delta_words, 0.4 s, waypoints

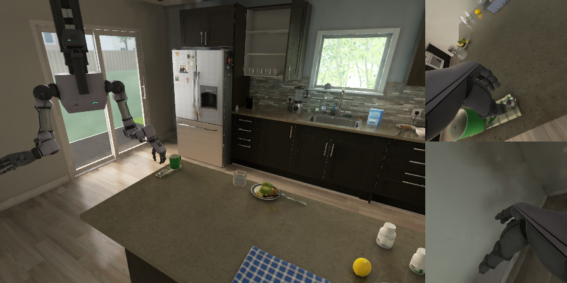R -1008 528 977, -6 20 -98, -100 0 6, 96, tips 15 -12 123, 26 105 124, 5 106 126, -16 106 122, -40 102 103. L -381 724 1441, -11 99 6, -86 -13 50, 38, tips 15 -20 125, 23 -73 125, 5 -73 125, -11 -40 66, -27 -38 59. Base. Camera 852, 0 37 93, 100 0 0

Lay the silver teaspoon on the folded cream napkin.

R right 0t500500500i500500501m500499500r500500500l500500500 L left 12 up 55 near 11 tipnear 1 cw 16 tipright 1 close 1t500500500i500501500m500500500r500500500l500500499 B500500500
